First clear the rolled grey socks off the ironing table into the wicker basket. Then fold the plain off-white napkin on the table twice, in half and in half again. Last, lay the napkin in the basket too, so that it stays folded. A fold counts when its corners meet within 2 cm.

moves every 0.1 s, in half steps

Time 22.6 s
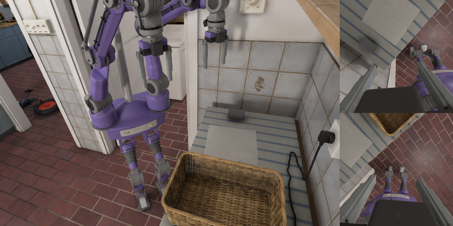C535 R484579407500600500409500460080e422568460 L542590461500600500409500459080e467556523

hold
R500492500e498492501 L500492500
R502476499e491466505 L500476497e499478498
R502458496499500498500e476434512 L502460496499500498500e497460500
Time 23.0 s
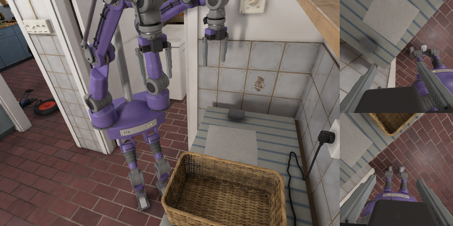C535 R484577407500600500409500460080e422567460 L542587461500600500409500459080e467554523

R503452495e466416518 L503456495e493450501
R502464496e464420519 L500466497e493454501
R498482501501500502500e471444516 L498480501501500502500e493470501
R497498505 L497496505
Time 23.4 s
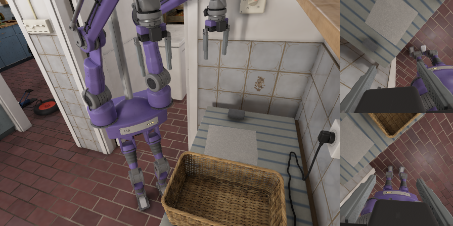C535 R484569406500600500409500460080e415551464 L543580460500600500409500459080e466545523

L498504507
R498498507
R500496503500500500500 L500496503500500500500
hold
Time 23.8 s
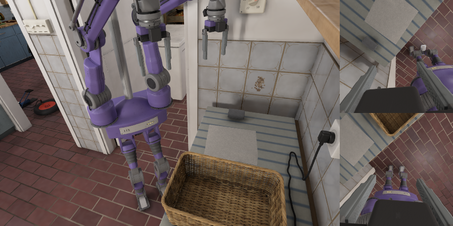C535 R484569408500600500409500460080e415551464 L542580461500600500409500459080e466545523

R502500493 L505504496
L507514502500496500500
L515530509500490500500
L526550512500484500500
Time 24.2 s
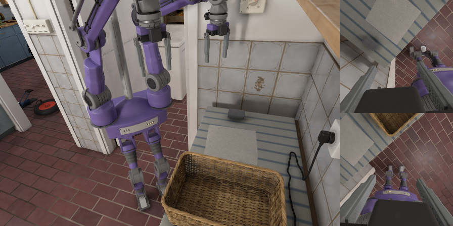C535 R484569407500600500409500460080e415551464 L544583462500600500410500456080e465545523

L538570515500480500500
L547588516500476500500
L552598519500474500500
L552600522502472499500
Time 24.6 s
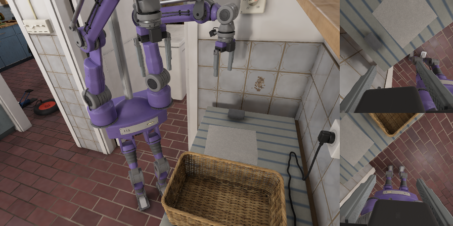C535 R484569407500600500409500460080e415551464 L555604466500600500420499440080e466545521

L552600522502472499500
R500500500 L551600521500472500500
L552600519500472500500
L553598521502472499500
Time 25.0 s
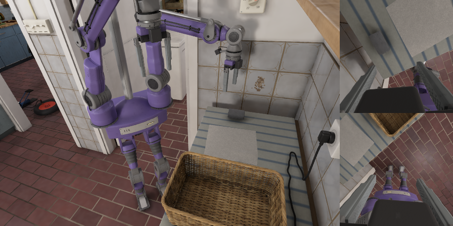C535 R484569407500600500409500460080e415551464 L566626470499600500435500424080e473545516

L553598521502472499500
L553600521500472500500
L549596519500474500500
L544584518502476499500
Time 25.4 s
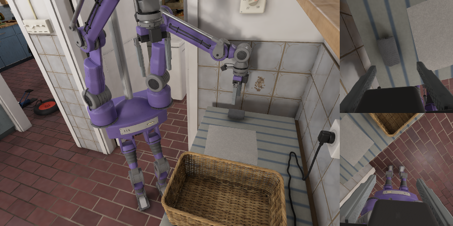C535 R484569407500600500409500460080e415551464 L577647475499600500451500413080e487547510

L536568515502480499500
L526546510499486498500
L515528506499492498500
hold
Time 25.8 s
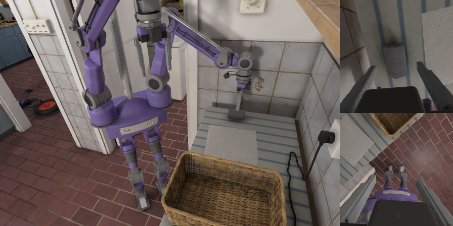C535 R484569407500600500409500460080e415551464 L581656476500600500459500409080e495549507

hold
hold
hold
L498508501
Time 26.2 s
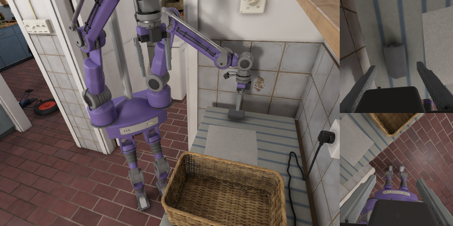C535 R484569407500600500409500460080e415551464 L582656477500600500459500409080e496549507

L497518503500498500500
L493532504
L493544504500498500500
L495552504500498500500
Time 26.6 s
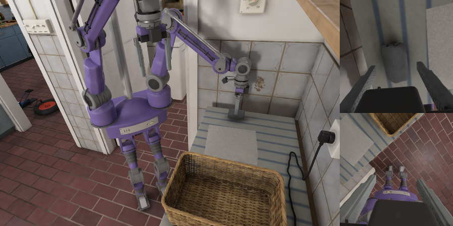C535 R484569407500600500409500460080e415551464 L580664477500600500461500408080e498550507

L497554503
L498550501501498502500
L498542501
L500530500500500500500
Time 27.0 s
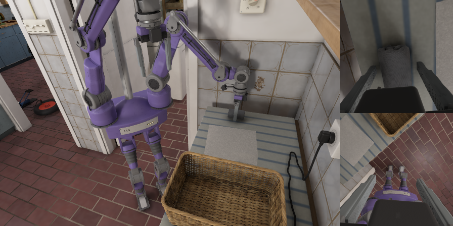C535 R484569407500600500409500460080e415551464 L580674478500600501462500408080e504553504

L500518500500500500497
L500510500500500500500
L500506500
L500502500500500500497
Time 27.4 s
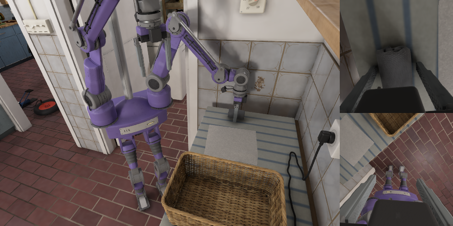C535 R484569407500600500409500460080e415551464 L580676478500600500462500408074e506554503

hold
L500500500500500500497
hold
L500502500500500500497
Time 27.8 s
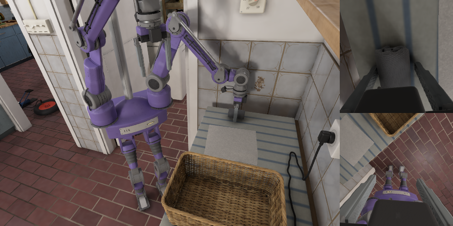C535 R484569407500600500409500460080e415551464 L580676478500600500462500408069e506554503

hold
L500500500500500500497
L500502500
L500502500500500500497
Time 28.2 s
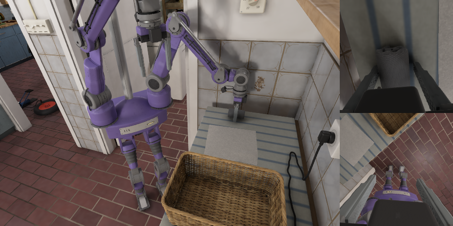C535 R484569407500600500409500460080e415551464 L580676478500600501462500408066e506554503

hold
L500502500500500500497
hold
L500502500500500500497
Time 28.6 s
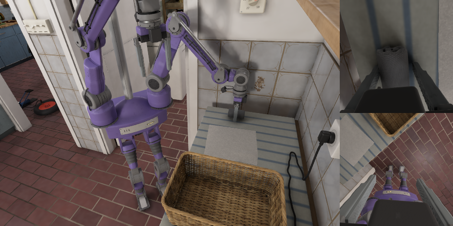C535 R484569407500600500409500460080e415551464 L580676478500600501462500408062e506554503

L500494500
L500482500500500500497
L500462500
L500446500500500500497
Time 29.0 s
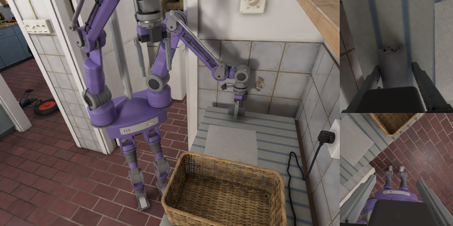C535 R484569407500600500409500460080e415551464 L580671478500600501462501408059e504552504

L500440500
L500442500
L500456500500500500497
L500472500
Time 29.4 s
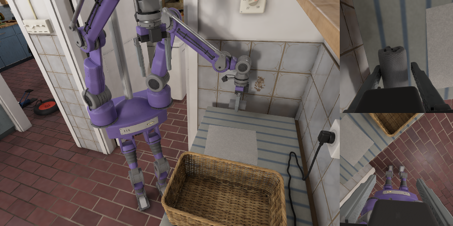C535 R484569407500600500409500460080e415551464 L580660478500600501462501408057e497549507

L500486500
L500496500500500500497
hold
hold
R495500497 L494490489500504500497
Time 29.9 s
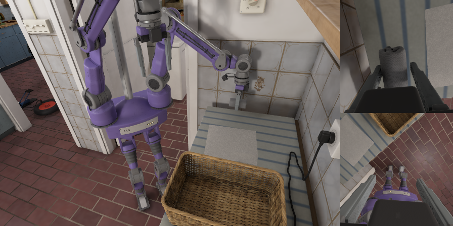C535 R484569407500600500409500460080e415551464 L580659478500600501462501408054e496549507

R490500490 L487478477500510500500
R479500481 L476460458500520500500
R470500473 L466444437500528500500
R462500467 L456430422500534500497
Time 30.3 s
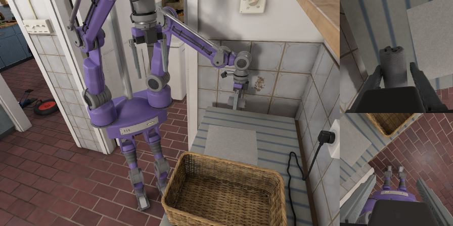C535 R480569403500600500409500460080e414550463 L575651469500600501449501414053e490548508

R459500463 L450424411500540500500
R458500462 L447432404498542501500
R457500460 L444446398498542501500
R457500460 L441466393498542501500
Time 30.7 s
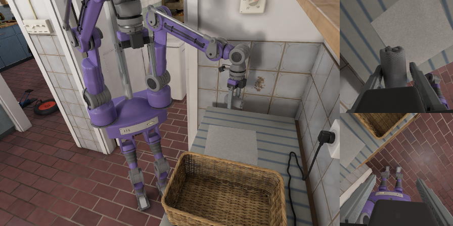C535 R471569395500600500409500460080e411550462 L564636449500600501426501433051e484546508

R458500462 L437480389498542501497
R462500464 L436490384498540501500
R467500470 L436496382498540501500
R477500478 L435498380498542501500
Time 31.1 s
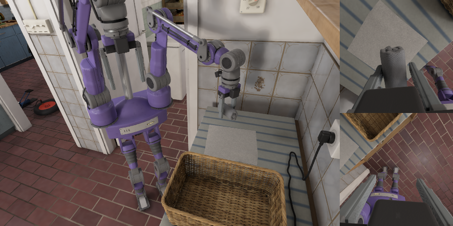C535 R463569388500600500409500460080e410551460 L550633424500600501409500458050e486548502

R486500486 L433498381498542501500
L435498383498542501500
R499500498 L435498383498542501500
L435498383498540501500
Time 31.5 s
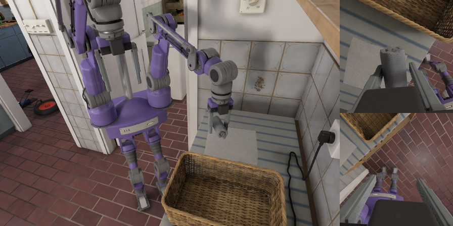C535 R461569386500600500409500460080e410551459 L536633399500600501401500489050e489552489

L435498383498540501500
L436498382498542501500
L436498384498542501500
L442508395498536501500
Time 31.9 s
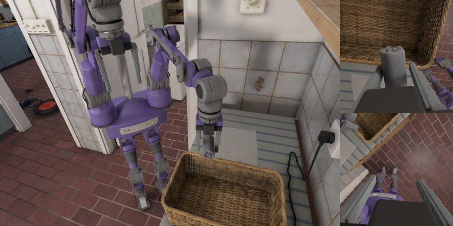C535 R461569386500600500409500460080e410551459 L522632374499600501402499520050e490562472

L452522413500530500500
L465542438500522500500
L478558461498514501500
L492574484
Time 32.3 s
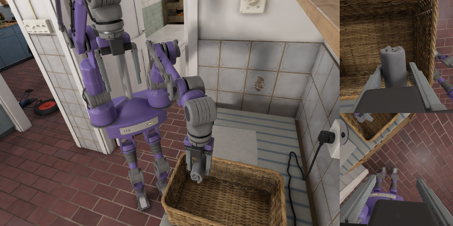C535 R461569386500600500409500460080e410551459 L513641359499600502407499536050e489573459

L497584497
L500588500
L500586500
L500580500
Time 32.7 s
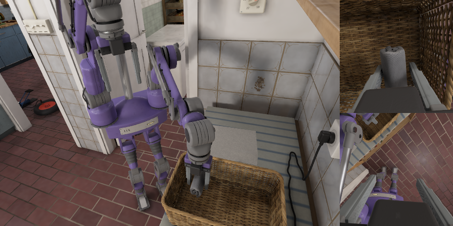C535 R461569386500600500409500460080e410551459 L513659359499600501407499537050e490576457

L500572503
L500558503
L500542500
L500528500
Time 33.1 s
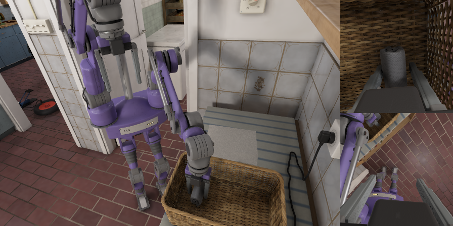C535 R461569386500600500409500460080e410551459 L513672359499600501407499537050e490579454

L500516500500500500503
L500506500
L500500500500500500512
hold
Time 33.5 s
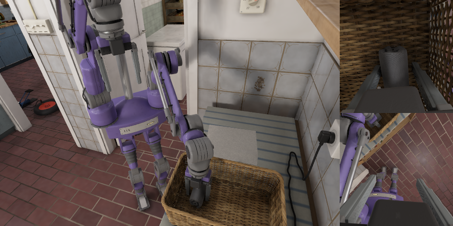C535 R461569386500600500409500460080e410551459 L513674359499600501407499537062e490580454

L500498500500500500508
hold
hold
hold
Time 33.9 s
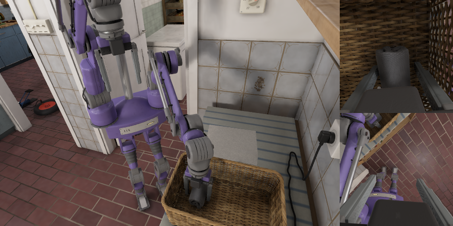C535 R461569386500600500409500460080e410551459 L513674359499600501407499537070e490580454

L500486500
L500470500
L500448500
L500426500
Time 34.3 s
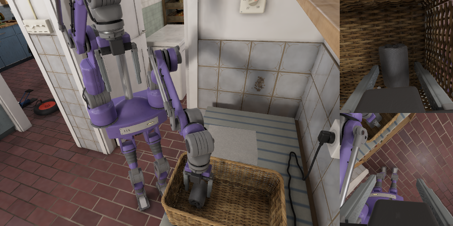C535 R461569386500600500409500460080e410551459 L513666359499600501407498537070e490578456

L502404499
L501394502
L504400515500504500500
R500502500 L510414531500506500496
